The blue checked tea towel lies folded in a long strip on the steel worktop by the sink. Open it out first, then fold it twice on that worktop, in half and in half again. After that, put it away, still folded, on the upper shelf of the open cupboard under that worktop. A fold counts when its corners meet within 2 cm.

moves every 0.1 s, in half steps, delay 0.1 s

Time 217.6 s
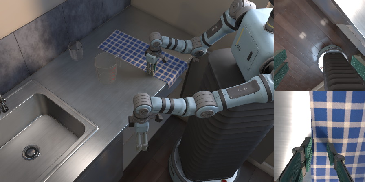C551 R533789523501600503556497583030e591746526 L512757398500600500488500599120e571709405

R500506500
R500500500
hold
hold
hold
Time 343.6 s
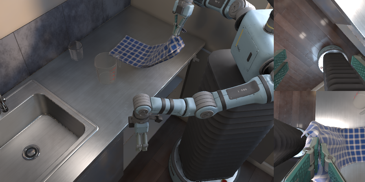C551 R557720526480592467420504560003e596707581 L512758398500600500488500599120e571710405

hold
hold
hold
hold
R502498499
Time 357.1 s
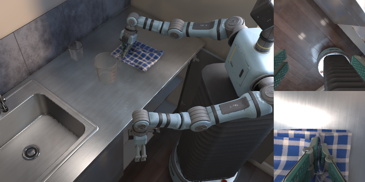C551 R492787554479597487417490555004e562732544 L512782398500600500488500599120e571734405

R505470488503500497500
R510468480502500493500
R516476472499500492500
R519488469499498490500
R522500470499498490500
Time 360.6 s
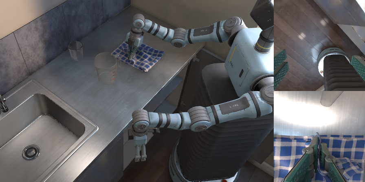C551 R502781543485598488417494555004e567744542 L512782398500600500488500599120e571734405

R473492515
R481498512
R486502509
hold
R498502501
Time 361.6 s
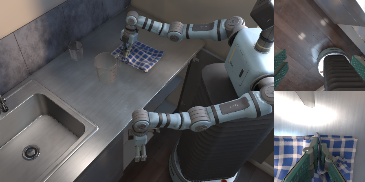C551 R495780546487598488417495555004e561733540 L512782398500600500488500599120e571734405

R492514502
R492516502
R496512501501500502510
R495504504501500502504
R494498506501500502510
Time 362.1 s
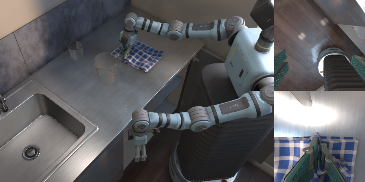C551 R494783547487598488417496555005e560731540 L512782398500600500488500599120e571734405

R492496507503500501500
R491498505503500503519
R489496506504500507500
R488496508505500509514
R488496508505500509500
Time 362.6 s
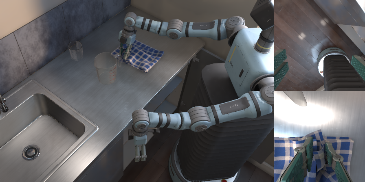C551 R492782548484598490417492555025e559729539 L512782398500600500488500599120e571734405

R486498509504500507519
R487500511506500506500
R484498509507500508522
R482498510507500510500
R482498510506500513522
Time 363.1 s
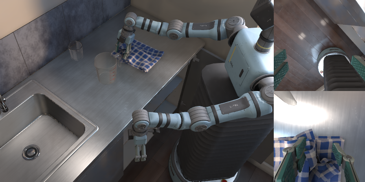C551 R488782551477597495418484554060e559730539 L512782398500600500488500599120e571734405

R484500509506500511500
R488498508504500507511
R499482504
R507464502
R517448507
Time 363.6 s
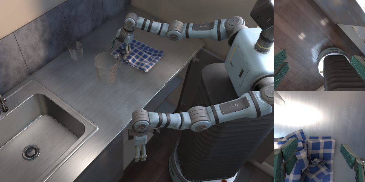C551 R485780553471596499419476553086e560731540 L512782398500600500488500599120e571734405

R523444514
R518462511
hold
hold
hold
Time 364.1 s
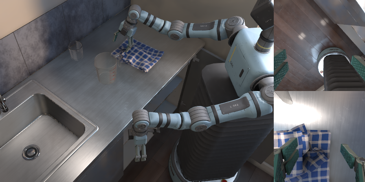C551 R489770555470595499419475553086e562733543 L512782398500600500488500599120e571734405

hold
hold
R503500497499500498484
R506506486502496493500
R510512472507490487500
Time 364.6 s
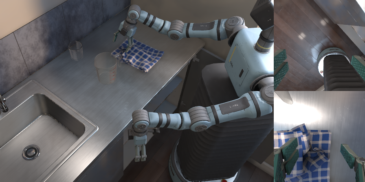C551 R489771554471596498419476553086e562732543 L512782398500600500488500599120e571734405

R515518462508488485500
R515520462507490483500
R511514474
hold
hold
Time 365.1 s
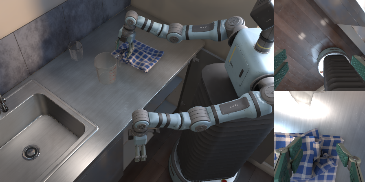C551 R491775546482598502413484546070e559732536 L512782398500600500488500599120e571734405

hold
hold
R500498500
R500490500e500490500 L501492497e500492500
R502476499e500476500 L502476499e500478500
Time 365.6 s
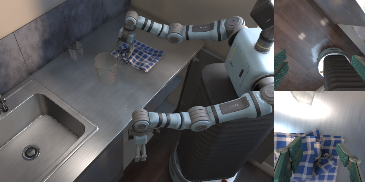C551 R492775547482598502413484546070e559732536 L512782398500600500488500599120e571734405

R502460499e500460500 L500460500e500460500
R503448501e498450501 L501448502e498452501
R500444500e497448499 L502444499e498452501
R500446500e497450499 L500446500e500454500
R500456500e500456500 L500456500e500456500
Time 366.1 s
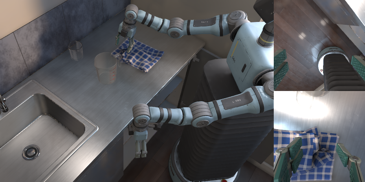C551 R492764547482598502413484546070e559722536 L512771398500600500488500599120e571724405

R500460500e500458500 L500460500e500458500
R500460500e500458500 L500460500e500458500
R502460499e500458500 L502460499e500458500
R502466499e502460499 L502466499e502460499
R502482499e502472499 L502482499e502472499
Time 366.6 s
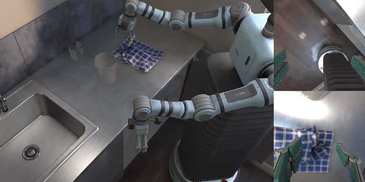C551 R492752546482598502413484546070e559711536 L512760398500600500488500599120e570713405

R500494500 Le500488500
hold
hold
hold
hold
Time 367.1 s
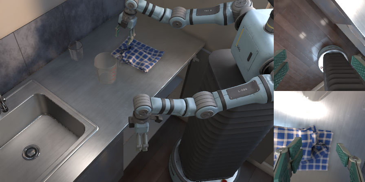C551 R492750546482598502413484546070e559708536 L512758398500600500488500599120e571710405

R535506518495504491460
R566516536490506482500
R581526544489506478500
R579534544489506478500
R576542541494506481500
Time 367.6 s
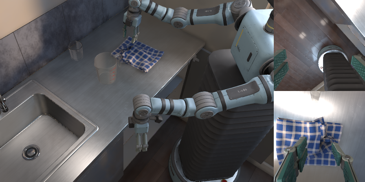C551 R502753552492600497413494549042e564713543 L512758398500600500488500599120e571710405

R573550538496504482500
R569558533500502485500
R564564530502502487500
R556572524504500492500
R546578521506500500500
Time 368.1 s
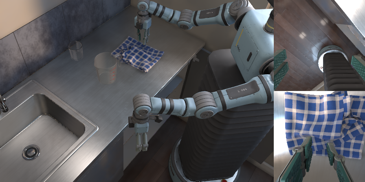C551 R520767562505600495415506552030e575723553 L512758398500600500488500599120e571710405

R539584517506498506500
R531580513507498508500
R521552506504498507500
R509518501501500504500
R500500500
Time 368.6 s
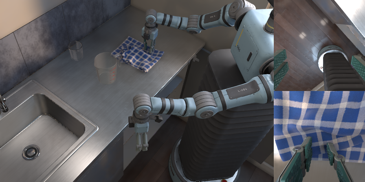C551 R530787566501600500414501552030e588733556 L512758398500600500488500599120e571710405

hold
hold
R502500499
R502506499
R500508500
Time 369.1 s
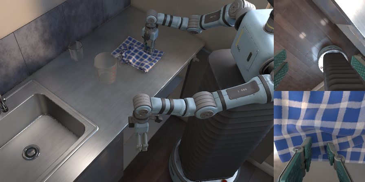C551 R530787566500600500415500552030e589733557 L512758398500600500488500599120e571710405

hold
R500500500
hold
R504500501
R521502506
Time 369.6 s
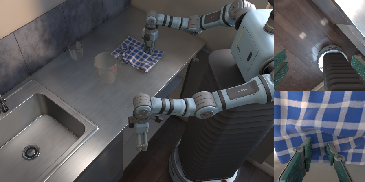C551 R530788566501600500415501552030e589734556 L512758398500600500488500599120e571710405

R540502513
R550502513
R553500515
R553502515
R553502515
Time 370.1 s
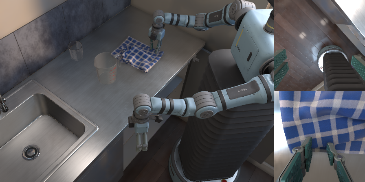C551 R540788569500600501415499552030e599734564 L512758398500600500488500599120e571710405

R551504515
R551504515
R542502512
R530502507
hold
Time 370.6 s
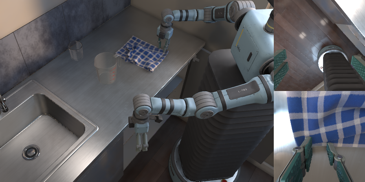C551 R552789572500600500415500552030e612729574 L512758398500600500488500599120e571710405

R507502502
hold
hold
hold
R491458497504510499470
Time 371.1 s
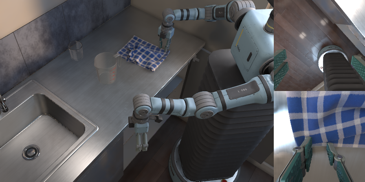C551 R553789572500600500415500552030e613728576 L512758398500600500488500599120e571710405

R479420492508520499500
R459412484508526506500
R444432476502528514500
R436448470498530520500
R435464468495530523500
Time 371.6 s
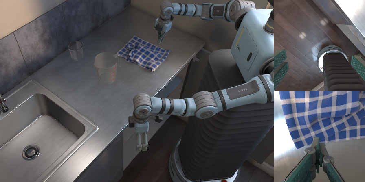C551 R544772569494600504427493568000e607725576 L512758398500600500488500599120e571710405

R436476470493530523500
R436482470491530524500
R438488469490530522500
R439492467490530520500
R439498467488530521500
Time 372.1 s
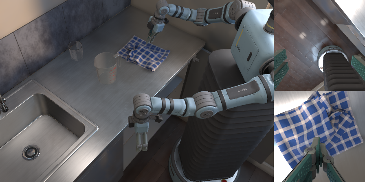C551 R528767561477597501450487585000e599729568 L512758398500600500488500599120e571710405

R437500467488532521500
R437504467486532521500 L500500500
R439504465487530519500
R436506464487532519500
R436510464488532521500
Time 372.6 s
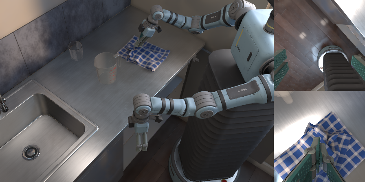C551 R511767552462592499477492597000e591734557 L512758398500600500488500599120e571710405

R438518463488532521500
R440528462489532518500
R455554470493534511500
R471572480497534505500
R488552489501522504500
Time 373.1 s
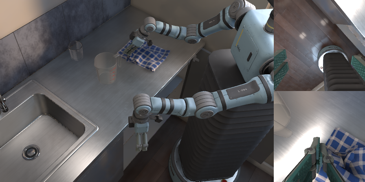C551 R497777544451587504507500600000e584738543 L512758398500600500488500599120e571710405

R498520494
R502502499501502502500
hold
hold
hold
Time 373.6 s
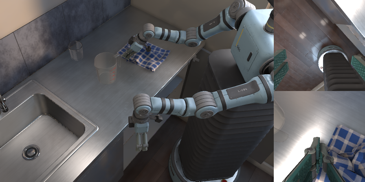C551 R496782543451587507514500599000e584740538 L512758398500600500488500599120e571710405

R500504500498500501500
R502508499496500501500
R504512501496500501500
R505512503496500501500
R503510503496500501500
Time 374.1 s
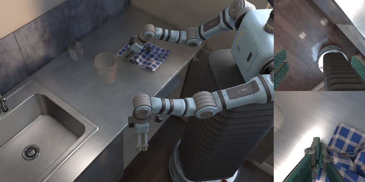C551 R497784543450587505514502599000e585740539 L512758398500600500488500599120e571710405

R501508502
R500508500
R501508497
R502506499
R500506500
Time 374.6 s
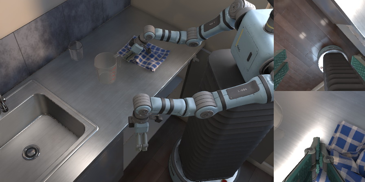C551 R497786543450586504514503599000e586741539 L512758398500600500488500599120e571710405

R500508500
R500508500
R502508499
R500506500
R500500500
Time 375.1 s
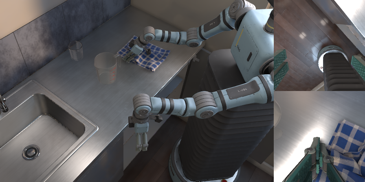C551 R497788543450586504514503599000e586741539 L512758398500600500488500599120e571710405

hold
R500500500
hold
hold
hold
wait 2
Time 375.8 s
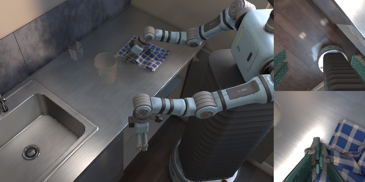C551 R497788543450586504514503599000e586741539 L512758398500600500488500599120e571710405

R500502500
R500504500
hold
R497504503
R490504507
R481504514
R473504521
R470504524
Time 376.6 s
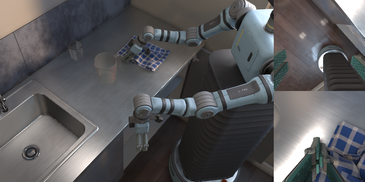C551 R495788544450586504514504599000e584739539 L512758398500600500488500599120e571710405

R468504525
R467502527
R467502527
R466502525
R468502525
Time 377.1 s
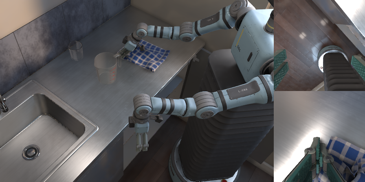C551 R487788551450587504514504599000e574731539 L512758398500600500488500599120e571710405

R469502522
R478502517
hold
hold
hold
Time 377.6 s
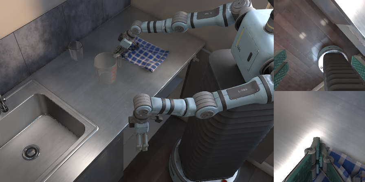C551 R481788555450586504514504599000e563716538 L512758398500600500488500599120e571710405

hold
R499502503501502502500
R497502505501502508500
R496502508502500514500
R493502513503500516500
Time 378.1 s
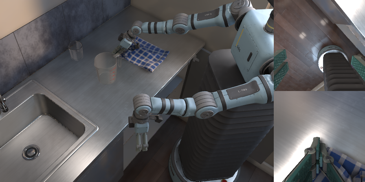C551 R480788556447585505515504599000e565719538 L512758398500600500488500599120e571710405

R490502516503500516500
R488504516502500514500
R488504516501502510500
R488504514
R491504511501500502500
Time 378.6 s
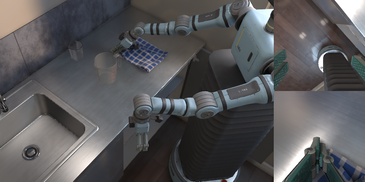C551 R478788560438578506515504599000e568723540 L512758398500600500488500599120e571710405

hold
hold
hold
Re495492497
R498494501497500499540e503502503
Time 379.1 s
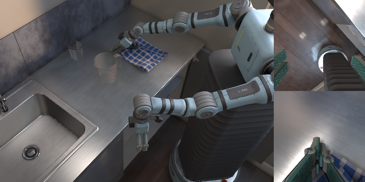C551 R477788560437578506515504599000e565717540 L512758398500600500488500599120e571710405

R498464501489498491540e507502515
R503434503482496483540e499482523
R521422512480496477533
R541426525483498474500
R563446539490500469500
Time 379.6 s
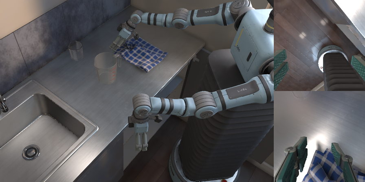C551 R479775562448585496514513598050e565715544 L511758398500600500488500599120e571709405

R577466551496502468500
R583482558503504470500
R584496561509506474500
R583512564514508477500
R573520559514508479500
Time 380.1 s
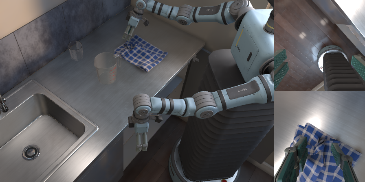C551 R499769576469595499520507598050e572717555 L512758398500600500488500599120e571709405

R547514536510504486500
hold
hold
hold
R492490502495508497489
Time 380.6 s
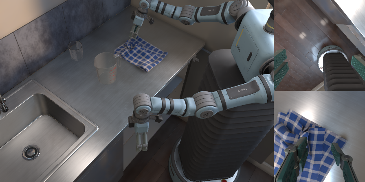C551 R507771582476597505523500597050e577720559 L512758398500600500488500599120e571710405

R483480507491514499500
R480474509491516499500
R480474509491516499500
R487484504495510497500
hold
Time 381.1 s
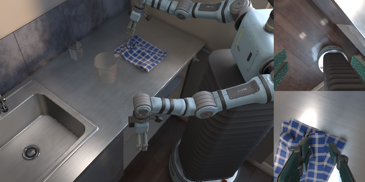C551 R503767584478598500534507594039e570710557 L512758398500600500488500599120e571710405

hold
R500498500
hold
R500508500e503512501 L500508500e500510500
R500526500e501528502 L500526500e500526500
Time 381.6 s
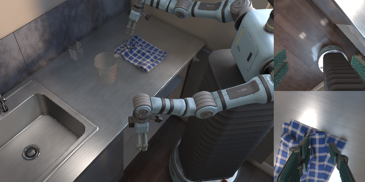C551 R503766584479598501535507594039e568707556 L512758398500600500488500599120e571710405

R500542500e500542500 L500542500e500542500
R500550500e500546500 L500552500e500548500
R498552501e499544498 L500552500e500548500
R500548500e500544500 L500548500e500546500
R500540500e501544502 L500542500e500544500
